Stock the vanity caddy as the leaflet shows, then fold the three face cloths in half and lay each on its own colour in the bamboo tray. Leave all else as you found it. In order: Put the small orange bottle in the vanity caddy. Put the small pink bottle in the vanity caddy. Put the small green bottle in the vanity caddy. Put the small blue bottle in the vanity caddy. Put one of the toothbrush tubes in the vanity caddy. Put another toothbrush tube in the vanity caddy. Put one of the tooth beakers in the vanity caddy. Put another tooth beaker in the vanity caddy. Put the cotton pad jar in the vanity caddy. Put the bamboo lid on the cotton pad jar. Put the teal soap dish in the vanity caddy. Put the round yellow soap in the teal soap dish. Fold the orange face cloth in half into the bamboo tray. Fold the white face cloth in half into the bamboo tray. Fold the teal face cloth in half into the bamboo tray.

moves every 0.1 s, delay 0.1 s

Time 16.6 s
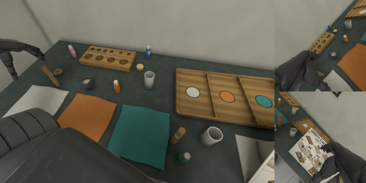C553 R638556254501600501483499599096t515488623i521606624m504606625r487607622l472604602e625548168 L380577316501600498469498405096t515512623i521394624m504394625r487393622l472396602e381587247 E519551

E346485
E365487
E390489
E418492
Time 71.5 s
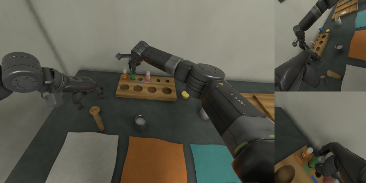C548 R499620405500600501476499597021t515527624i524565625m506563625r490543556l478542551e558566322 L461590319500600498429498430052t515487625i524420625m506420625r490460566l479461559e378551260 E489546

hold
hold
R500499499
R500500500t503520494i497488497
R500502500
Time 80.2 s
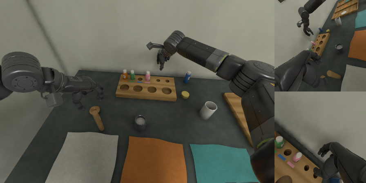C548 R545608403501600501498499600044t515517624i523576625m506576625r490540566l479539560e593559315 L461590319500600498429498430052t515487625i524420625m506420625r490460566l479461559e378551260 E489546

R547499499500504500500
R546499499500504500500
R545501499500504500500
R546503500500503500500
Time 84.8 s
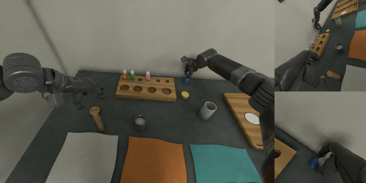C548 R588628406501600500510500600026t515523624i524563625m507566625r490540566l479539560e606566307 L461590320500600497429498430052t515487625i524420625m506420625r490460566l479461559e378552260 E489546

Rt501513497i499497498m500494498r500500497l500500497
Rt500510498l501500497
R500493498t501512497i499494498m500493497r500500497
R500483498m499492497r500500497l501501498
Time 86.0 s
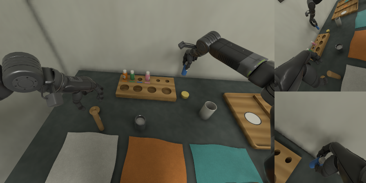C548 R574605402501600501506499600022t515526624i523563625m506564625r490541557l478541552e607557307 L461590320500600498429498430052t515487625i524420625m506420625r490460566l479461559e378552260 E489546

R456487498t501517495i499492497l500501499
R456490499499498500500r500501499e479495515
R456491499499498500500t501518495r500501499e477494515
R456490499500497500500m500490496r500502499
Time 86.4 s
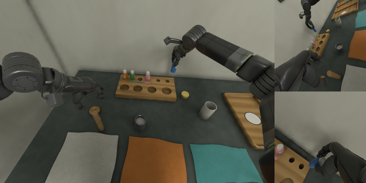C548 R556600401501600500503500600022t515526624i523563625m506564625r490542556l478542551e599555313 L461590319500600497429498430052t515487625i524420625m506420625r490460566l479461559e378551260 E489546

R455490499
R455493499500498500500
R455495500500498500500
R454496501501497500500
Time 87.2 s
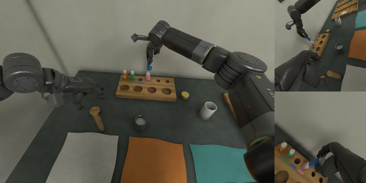C548 R519599403501600500496500600022t515526624i523563625m506564625r490543556l478542551e573555323 L461590320500600498429498430052t515487625i524420625m506420625r490460566l479461559e378552260 E489546

R476530503
R489536501
R498537498
R501528498
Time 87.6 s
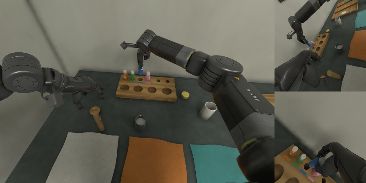C548 R511612404502600500494500600022t515526624i523563625m506564625r490543556l478542551e567562323 L461590319500600497429498430052t515487625i524420625m506420625r490460566l479461559e378552260 E489546

R501516499
hold
hold
hold
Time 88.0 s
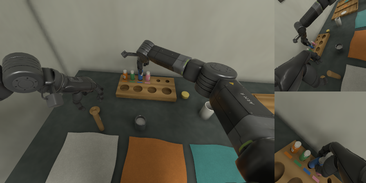C548 R510619404501600500494500600022t515526624i523563625m506564625r490543556l478542551e566564322 L461590319500600498429498430052t515487625i524420625m506420625r490460566l479461559e378552260 E489546

hold
R501499499
R502499499
hold
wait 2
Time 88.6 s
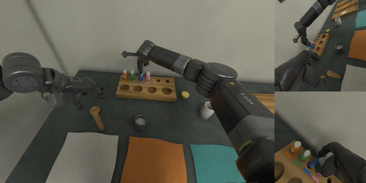C548 R511619404501600501494500600022t515526624i523563625m506564625r490543556l478542551e566564322 L461590319500600498429498430052t515487625i524420625m506420625r490460566l479461559e378552260 E489546

R500499499
R500500498
R500501497
R500501497
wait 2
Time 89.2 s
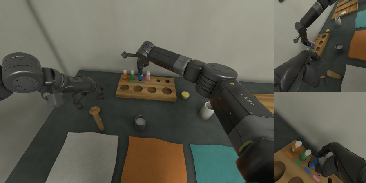C548 R510619403501600501494500600022t515526624i523563625m506564625r490543556l478542551e567565322 L461590319500600498429498430052t515487625i524420625m506420625r490460566l479461559e378552260 E489546

hold
R501500500
R501501500
hold
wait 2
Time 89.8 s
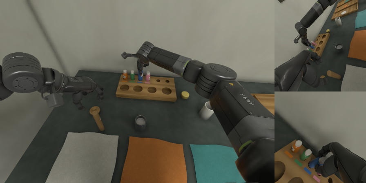C548 R510620404501600500494500600022t515526624i523563625m506564625r490543556l478542551e566565322 L461590319500600498429498430052t515487625i524420625m506420625r490460566l479461559e378552260 E489546

hold
R500498498
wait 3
R501500499
R501501499
R501502499
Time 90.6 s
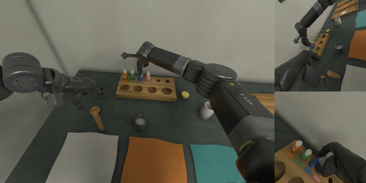C548 R510620403501600501494500600022t515526624i523563625m506564625r490543556l478542551e566565322 L461590319500600498429498430052t515487625i524420625m506420625r490460566l479461559e378552260 E489546

R501502500
hold
R501499499
hold
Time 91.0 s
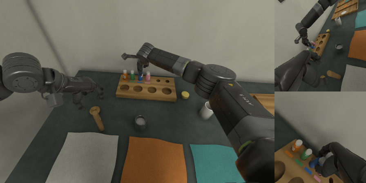C548 R510621404501600500494500600022t515526624i523563625m506564625r490543556l478542551e566566322 L461590319500600498429498430052t515487625i524420625m506420625r490460566l479461559e378552260 E489546

hold
R501500499
R501501499
R501503499
R501504499
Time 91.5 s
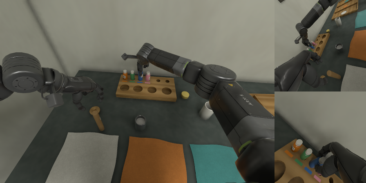C548 R511622403501600500494500600022t515526624i523563625m506564625r490543556l478542551e566566322 L461590319500600498429498430052t515487625i524420625m506420625r490460566l479461559e378552260 E489546

R501505499
R501504499
R501504499
R501504498t500518495
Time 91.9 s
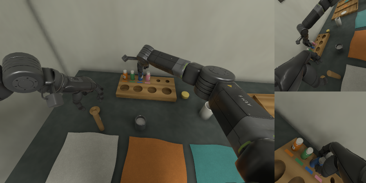C548 R511624403501600501494500600022t515526624i523563625m506564625r490543556l478542551e566567322 L461590319500600498429498430052t515487625i524420625m506420625r490460566l479461559e378552260 E489546

R500504498
R500502499
hold
R501499499
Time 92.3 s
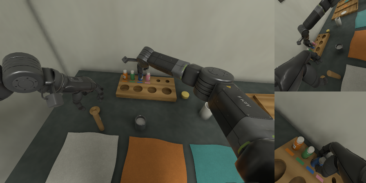C548 R511626403501600501494500600022t514526624i523563625m506564625r490543556l478542551e566568322 L461590319500600498429498430052t515487625i524420625m506420625r490460566l479461559e378552260 E489546

hold
hold
Rt500514497i499494499m500492497
Rt500505499i500498500m500497499
Rt500499500i500501500m500501500
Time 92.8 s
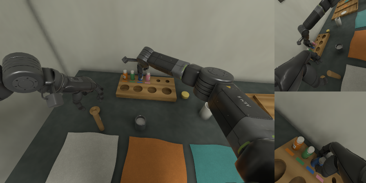C548 R511626403501600501494500600023t514526624i523563625m506564625r490543556l478542551e566568322 L461590319500600498429498430052t515487625i524420625m506420625r490460566l479461559e378552260 E489546

Rt500499500
Rt500498500i500502500m500502500
Rt500498500i500503500m500502500
Rt500495500i500507500m500508500r500499501l500499501
Rt500492500i500511500m500511500r500499502l500500503
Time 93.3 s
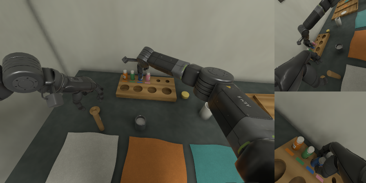C548 R511626403501600501494500600030t514522624i524567625m506569626r490543556l478542551e566568322 L461590319500600498429498430052t515487625i524420625m506420625r490460566l479461559e378552260 E489546

Rt500494500m500509500r500498506l500499504
Ri500506500r500499504l501497504
Rt501499500r500498506l501498505
Rr500499505l500500503
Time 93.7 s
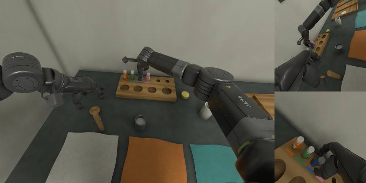C548 R511626403501600500494500600045t514517624i524577625m506577626r490541561l479539556e566568322 L461590319500600498429498430052t515487625i524420625m506420625r490460566l479461559e378552260 E489546

Rl500500503
hold
Rr500500501
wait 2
R500489499 L501500499t500498500i500501500m500501500
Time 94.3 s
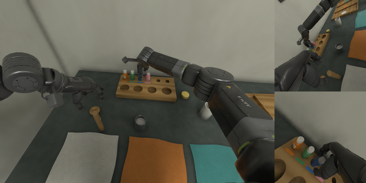C548 R511626403501600501494500600046t515516624i524577625m506577626r490540566l478539559e566568322 L461590319500600498429498430052t515487625i524420625m506420625r490460566l479461559e378552260 E489546

R500478499e503487503 L501502499t501492499i500504499m500504499r500500499l500500499
R501464498500499500500 L501504499t500498500i500501500m500501500r500501500l500500501
R504458495500498500500 L500504498t500491499i499505500m500505500r500500499l500500499
R508457485500496500500 L500504498t500502500i500499500m500500501r500500501l500500501
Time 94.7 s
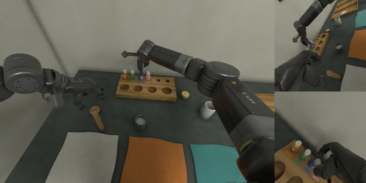C548 R511613402501600501493499600046t515516624i524577625m506577626r490540566l478539559e569561322 L461591319500600497429498430045t515482624i524422625m506422625r490460566l479461559e378552259 E489546

R514463474500495500500 L500505498
R518470466500494500500 L501505498t500505500m500498500
R521475462500494500500e542489489 L501505498
R523480460499495500500e542490486 L500506499
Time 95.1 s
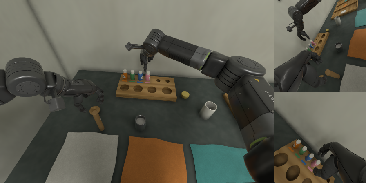C548 R518600391501600502485498599046t515516624i524577625m506577626r490540566l478539559e585556319 L461594319500600498429498430047t515484624i524422625m506422625r490460566l479461560e378553259 E489546

R524484459499495500500e540493483 L500506499
R526488460499494500500e540496480 L500505500
R528491462499492500500e540496477 L500505499
R531493462499491500500 L500506498
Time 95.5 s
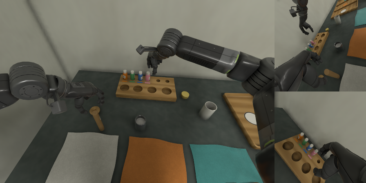C548 R528596375501600502477499597046t515516624i524577625m506577626r490540566l478539559e602554312 L460597319500600497429498430048t515485624i524422625m506422625r490460566l479461560e377555259 E489546

R531492463499491500500 L500505498
R531495462499492500500 L500505499
R531495463499492500500 L499505499
R533496465499491500500 L500505499
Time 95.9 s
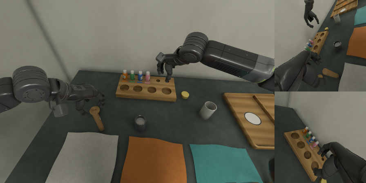C548 R541593361501600502466499594046t515516624i524577625m506577626r490540566l478539559e617553299 L460599319500600497429498430048t515485624i524422625m506422625r490460566l479461560e377556259 E489546

R535495466499491500500 L500506499
R535494467500492500500 L500505499500499501500
R535494466500492500500 L500505499
R534495466499492500500 L500505499
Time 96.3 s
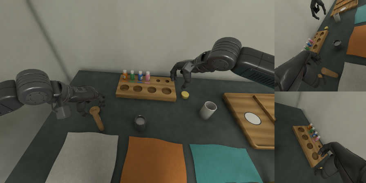C548 R555591347501600502455499589046t515516624i524577625m506577626r490540566l478539559e630551281 L460602319499600497430498429048t515485624i524422625m506422625r490460566l479461560e377557259 E489546

R534495466499491500500 L500506499
R533496466499491500500 L499505499
R533497465499491500500 L499505499
R533498464500490500500e510494442 L499505500
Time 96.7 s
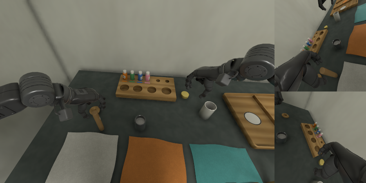C548 R569590334501600501444499583046t515516624i524577625m506577626r490540566l478539559e638547259 L460604319499600497430498429048t515485624i524422625m506422625r490460566l479461560e377558259 E489546

R531498464500489500500 L499505500
R526498468499487500500 L499505500
R522499473499485500500 L499505500
R519500477499484500500 L499506501
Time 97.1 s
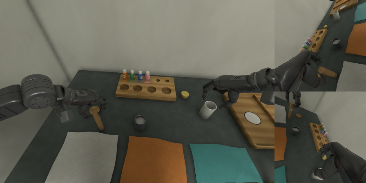C548 R580589321500600502430499571046t515516624i524577625m506577626r490540566l478539559e640545238 L460606319499600497430498429048t515485624i524422625m506422625r490460566l479461560e377559259 E489546

R517500478499483500500 L499506501
R516500477499483499500 L499506500
R516500477500483499500 L499506500
R514499477500483500500e497506482 L499505500
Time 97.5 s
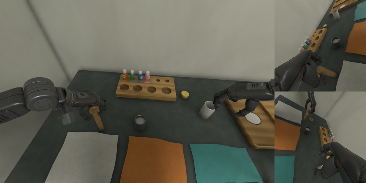C548 R587589311500600502415499553046t515516624i524577625m506577626r490540566l478539559e638545228 L460609319499600497430498429048t515485624i524422625m506422625r490460566l479461560e377560259 E489546

R513500479500483500500e497507486 L499506500
R512501481500484500500 L500506500
R511502482499484500500 L500506500e500500499
R510501483499483500500e499502495 L499505501
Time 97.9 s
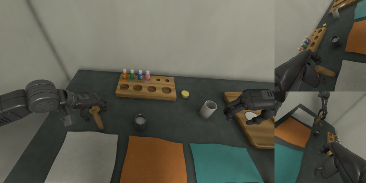C548 R592590303499600502405499532046t515516624i524577625m506577626r490540566l478539559e637547223 L460611319499600497430498429048t515485624i524422625m506422625r490460566l479461560e377561259 E489546

R508501484499484499500e500504496 L499505501
R505502488499487499500 L499506501
R503500493500491500500 L499502502
R500502497500495500500
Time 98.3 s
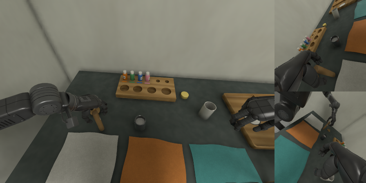C548 R594592298499600502401499513046t515516624i524577625m506577626r490540566l478539559e637549222 L460614320499600497430498429048t515485624i524422625m506422625r490460566l479461560e378563259 E489546

hold
hold
R499499500
hold
hold
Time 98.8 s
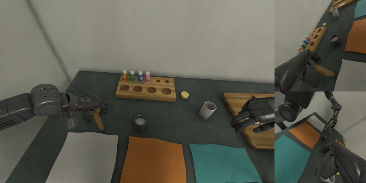C548 R594592297499600502401499512046t515516624i524577625m506577626r490540566l478539559e637549222 L460614320499600497430498429048t515485624i524422625m506422625r490460566l479461560e378563259 E489546

R498499501 L498500501
R498500502 L497500501
hold
hold
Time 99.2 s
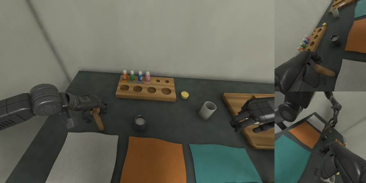C548 R594592298499600502401499512046t515516624i524577625m506577626r490540566l478539559e637549222 L460614320499600498430498429048t515485624i524422625m506422625r490460566l479461560e378563259 E489546

R498499500
hold
Lt500495500i500505500m500505500
hold
Lt500495500m500505500
L499500501t500496500i500504500m500505500
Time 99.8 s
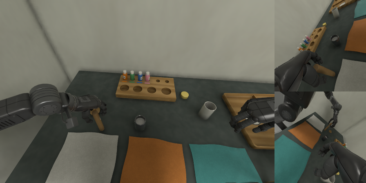C548 R594592297499600502401499512046t515516624i524577625m506577626r490540566l478539559e637549222 L460614320499600498430498429039t515480624i524426625m506427625r490460566l479461560e378563259 E489546

Lt500497500i500504500m500505500
Lt500497500m500505500
Lt500497500i500504500m500505500
Lt500496500m500505500
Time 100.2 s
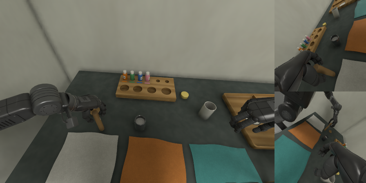C548 R594592297499600502401499512046t515516624i524577625m506577626r490540566l478539559e637549222 L460615320499600498430498429030t515477624i524430625m506433625r490460566l479461560e378563259 E489546

Lt500496500i500504500m500505500
Lt500496500i500504500m500505500
Lt500496500m500505500
Lt500496500i500504500m500505500
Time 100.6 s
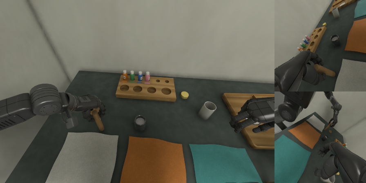C548 R594592297499600502401499512046t515516624i524577625m506577626r490540566l478539559e637549222 L460615320499600498430498429021t516473624i524435625m506438626r490460566l479461560e378563259 E489546

Lt499501500i500504501m500500499
Li500504500m500500499
Li500505500
Li500506500
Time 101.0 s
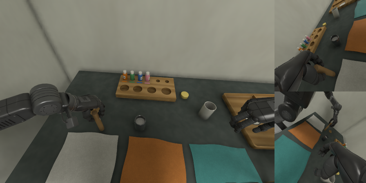C548 R594592297499600502401499512046t515516624i524577625m506577626r490540566l478539559e637549222 L460615320499600498430498429020t515474624i524439625m506438625r490460566l479461560e378563259 E489546

Li500503500
Lt501492499i499501499m500502500r500500499l500500499
Lt502487497i499502498m500504498r500500497l500500497
L499496500l501500497
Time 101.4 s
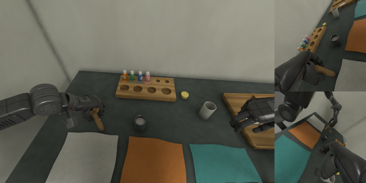C548 R594592297499600502401499512046t515516624i524577625m506577626r490540566l478539559e637549222 L460615320499600498430498429018t515472624i524440626m506439625r490460565l479461559e378563259 E489546

L499486500t501489497i499506498m500505498r500500497
L499475501t501488497i499508498m500506498r500500497l501499497
L499467502500498500500r500500497
L500465509500494500500r500500497
